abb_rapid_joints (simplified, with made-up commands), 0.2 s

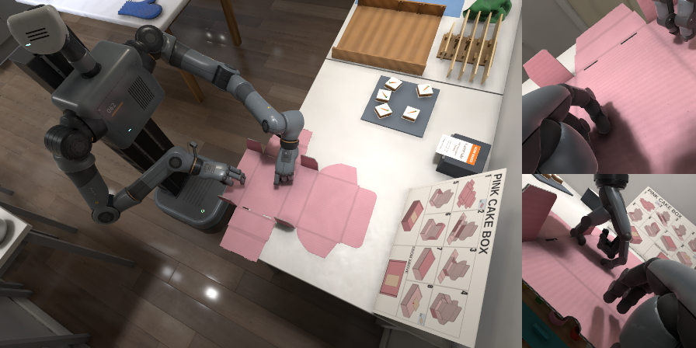R joints 3 30 -49 127 -20 -65 51, 481 -48 816, 33 7 -94, 92 20 34, 73, tips 17 1 124, 28 91 124, 6 91 124, -13 40 67. L joints 49 22 -31 70 69 -76 -46, 653 48 802, 0 1 -100, -18 98 1, 28, tips 17 -15 108, 27 -77 108, 6 -44 75, -13 -40 67. Torso joints 582. Base. Camera 922 -344 1768, -32 33 -89, 89 43 -17
T_ROB_R: MoveAbsJ [2.9,29.9,-48.5,127.1,-19.9,-65.0,50.6], v10, fine, tool0;
T_ROB_R: g_MoveTo 73.0;
T_ROB_R: Set_thumb [16.8,1.4,123.6];
T_ROB_R: Set_index [27.6,91.3,124.5];
T_ROB_R: Set_middle [5.6,90.6,124.3];
T_ROB_R: Set_ring [-13.1,40.4,66.6];
T_ROB_L: MoveAbsJ [49.5,22.0,-31.2,69.7,69.4,-76.2,-46.3], v10, fine, tool0;
T_ROB_L: g_MoveTo 28.5;
T_ROB_L: Set_thumb [16.9,-15.3,107.6];
T_ROB_L: Set_index [26.7,-76.7,108.1];
T_ROB_L: Set_middle [5.6,-43.9,75.3];
T_ROB_L: Set_ring [-13.1,-40.4,67.1];
Set_torso [582.0];
Set_base [0.0,0.0,0.0];

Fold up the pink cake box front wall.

T_ROB_R: MoveAbsJ [5.9,29.4,-47.8,122.1,-17.8,-62.4,51.5], v150, fine, tool0;
T_ROB_R: g_MoveTo 66.7;
T_ROB_R: Set_thumb [16.8,3.4,123.6];
T_ROB_R: Set_index [27.6,88.2,124.5];
T_ROB_R: Set_middle [5.6,87.8,124.3];
T_ROB_R: Set_ring [-13.1,39.4,66.6];
T_ROB_L: MoveAbsJ [49.5,21.2,-31.6,67.4,69.3,-75.1,-47.8], v50, fine, tool0;
T_ROB_L: g_MoveTo 28.8;
T_ROB_L: Set_thumb [17.0,-14.8,107.5];
T_ROB_L: Set_index [26.6,-77.0,108.8];
T_ROB_L: Set_middle [5.6,-43.9,75.4];
T_ROB_L: Set_ring [-13.1,-40.4,67.2];
Set_torso [583.1];
Set_base [-0.1,0.0,0.0];
